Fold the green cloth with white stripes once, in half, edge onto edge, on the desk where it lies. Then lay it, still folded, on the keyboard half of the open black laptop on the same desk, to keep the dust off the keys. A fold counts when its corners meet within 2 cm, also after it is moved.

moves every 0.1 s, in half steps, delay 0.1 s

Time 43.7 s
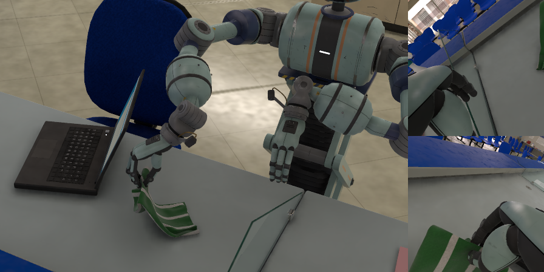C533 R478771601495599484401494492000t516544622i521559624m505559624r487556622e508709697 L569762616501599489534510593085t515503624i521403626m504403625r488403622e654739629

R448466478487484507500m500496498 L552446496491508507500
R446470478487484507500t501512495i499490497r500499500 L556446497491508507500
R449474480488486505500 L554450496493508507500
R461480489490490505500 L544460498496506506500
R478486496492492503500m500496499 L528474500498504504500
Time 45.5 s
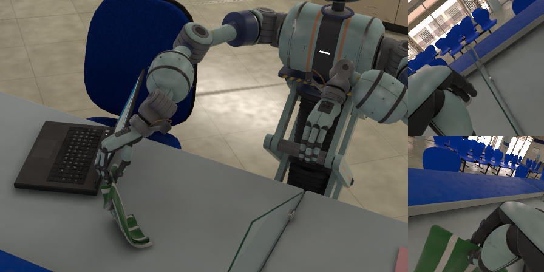C533 R461761592493595470404485477000t517544622i521559625m504558624r487554622e507712696 L585746613491598481541521589085t515503624i521403626m504403625r488403622e675733627

hold
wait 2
R503496510
R487496517496496498500
R466498525494492498500
R441498537492488495500
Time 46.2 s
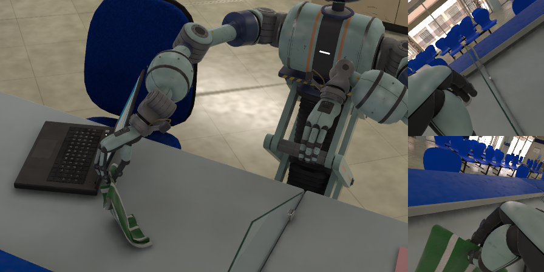C533 R459761592494595469404486476000t517544622i521559625m504558624r487554622e506712697 L585746613491598481541521589085t515503624i521403626m504403625r488403622e675733627

R430498544489486493500
R424498552485492493500
R427498554483502493500
R431498557483514491500e492522505
R433500559481522488500
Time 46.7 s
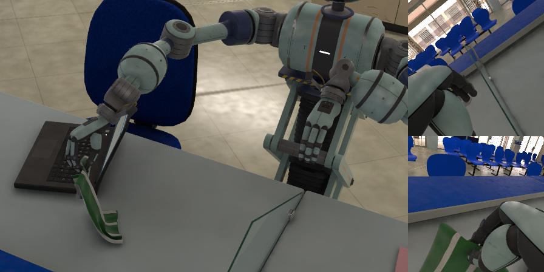C533 R440761601502591459405489471000t517544622i521559625m504558624r487554622e495716709 L585746613491598481541521589085t515503624i521403626m504403625r488403622e675733627

R435494559481524488500 L502498502
R437498563481524490500
R438500565481524492500
R440502565483524493500
R453500562485522493500
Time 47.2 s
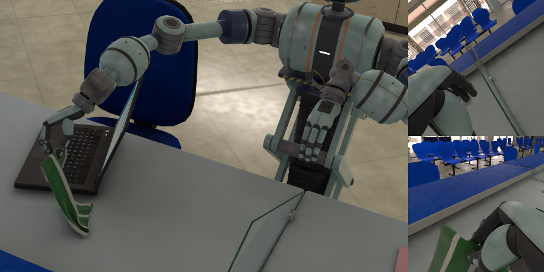C533 R419761615500582443400495493000t517544622i521559625m504558624r487554622e488718719 L585746613491598481541521589085t515503624i521403626m504403625r488403622e675734627

R467498560487522491500
R480496553493524489500
R490498545501528484500
R499498542505528482500e519498463
R505498543505528482500
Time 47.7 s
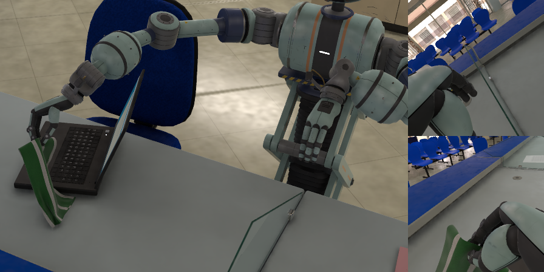C533 R408762629494577437402506517000t517544622i521559625m504558624r487554622e484718726 L585746613491598481541521589085t515503624i521403626m504403625r488403622e675734627

R506496547505530482500
R508502551505530482500
R512502551503528482500
R514504551503528482500
R518506552503530482500
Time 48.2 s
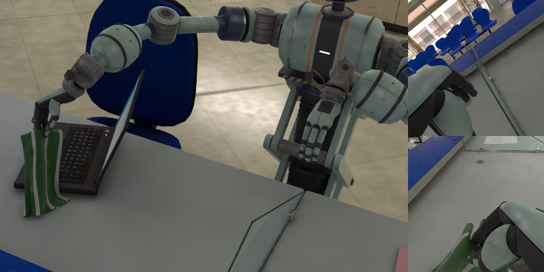C533 R408763640491581442412521544000t517544622i521558625m504557624r487554622e484715729 L585746613491598481541521589085t515503624i521403626m504403625r488403622e675733627

R522508554504530480500
R522510554504528480500
R522512554503528482500
R522510548503526484500e505502482
R519508542503520486500
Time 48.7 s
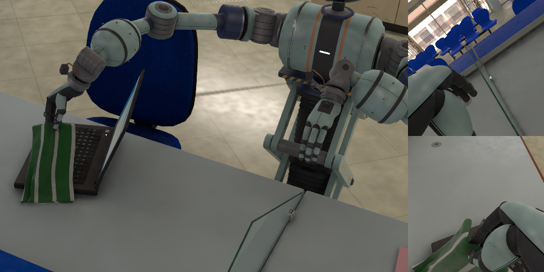C533 R413766654490584447433533566000t516544622i521558625m504557624r487554622e482714735 L585746613491598481541521589085t515503624i521403626m504403625r488403622e675733627

R512502525503512492500
R505500510500504496500
hold
hold
hold
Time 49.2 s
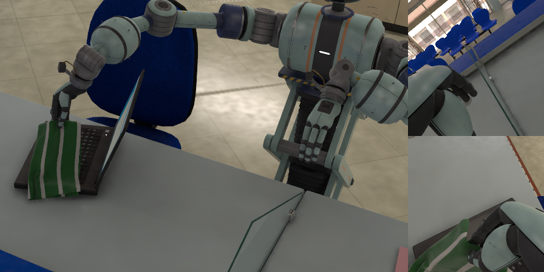C533 R415767659490586449442537573000t516544622i521558625m504557624r487554622e481713737 L585746613491598481541521589085t515503624i521403626m504403625r488403622e675734627

hold
hold
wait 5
R521498514502508494500
R538500523503518490500
R548502528503526486500
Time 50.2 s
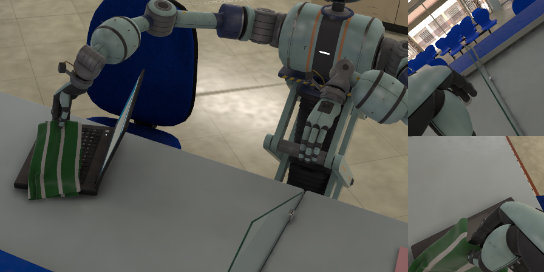C533 R416767659491586450445537575000t516544622i521558625m504557624r487554622e481712737 L585746613491598481541521589085t515503624i521403626m504403625r488403622e675734627

R547506534505528482500
R539516539505528482500
R526528544505528484500
R516540549505526484500
R506546553505524484500e503520484
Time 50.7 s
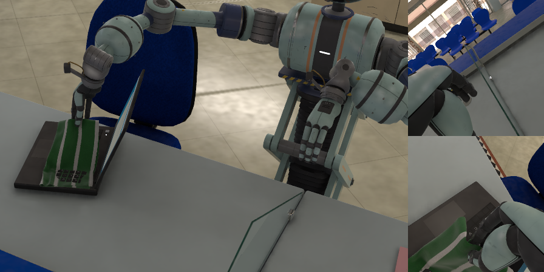C533 R426772668491589456471540587000t516545622i521558625m504557624r487554622e480713742 L585746613491598481541521589085t515503624i521403626m504403625r488403622e675734627

R500548552505520486500
R496544548503516490500
R494546548505514490500
R494544546505514490500
R497540540505510492500
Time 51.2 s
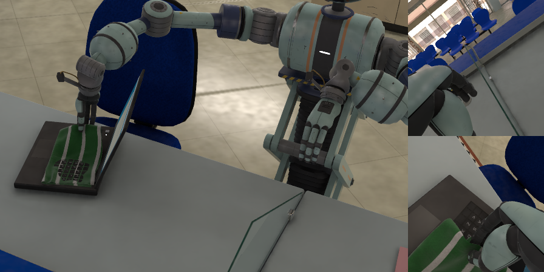C533 R426785681494592462493538592000t516545622i521558625m504557624r487554622e478718746 L585746613491598481541521589085t515503624i521403626m504403625r488403622e675733627

R497536538502508494500
R497534534502506494500
R498528530502504494500
R501514516
R501502508
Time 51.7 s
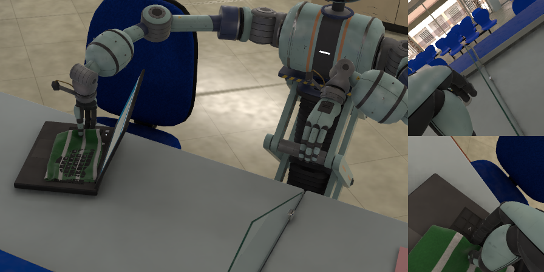C533 R424796690497593465502536593000t516545622i521558625m504557624r487554622e478723748 L585746613491598481541521589085t515503624i521403626m504403625r488403622e675733627

R504498504500502500500
hold
hold
R502484498504500500500
R500468494506500500500
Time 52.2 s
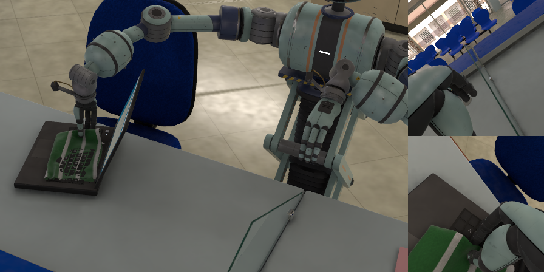C533 R424796691497593465503535593000t516545622i521558625m504557624r487554622e478723748 L585746613491598481541521589085t515503624i521403626m504403625r488403622e675733627

R501460490506500500500
R503462490506500500500
R503478484
R502498478498500502500
R500514474494500503500
